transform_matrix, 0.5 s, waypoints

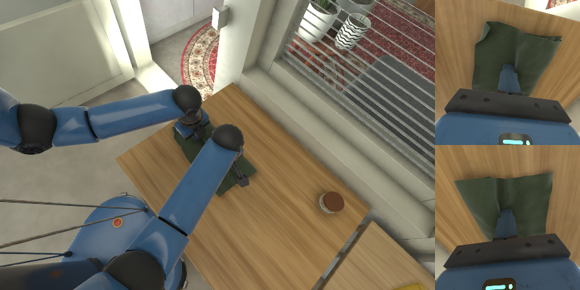R 520 -67 14, 14 0 -99, -99 0 -14, 0. L 513 76 14, 14 0 -99, 99 0 14, 0. Base. Camera 293 -200 679, 35 27 -90, 76 -65 9
right matrix: -0.001 -0.991 0.135 0.520 -1.000 0.001 0.004 -0.067 -0.004 -0.135 -0.991 0.014; gripper: 0.000
left matrix: 0.002 0.991 0.136 0.513 1.000 -0.002 0.003 0.076 0.003 0.136 -0.991 0.014; gripper: 0.000
base: 0.000 0.000 0.000

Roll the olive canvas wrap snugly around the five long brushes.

right matrix: 0.000 -0.991 0.136 0.527 -1.000 0.001 0.004 -0.067 -0.004 -0.136 -0.991 0.014
left matrix: 0.002 0.990 0.138 0.521 1.000 -0.002 0.003 0.076 0.004 0.138 -0.990 0.014
